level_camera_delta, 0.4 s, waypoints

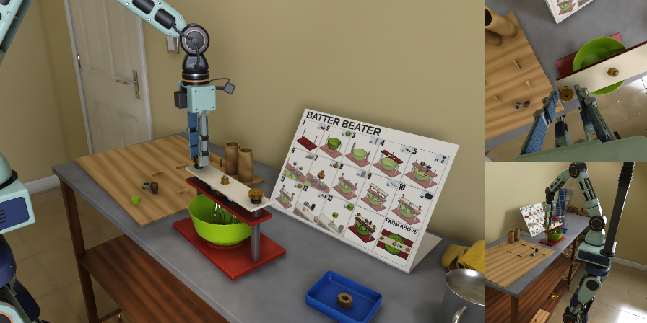R -111 364 904, -1 100 0, 49 0 -87, 43. Base. Camera 559, 0 39 92, 100 0 0

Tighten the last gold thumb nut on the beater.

R501499500501397499500 B500500500
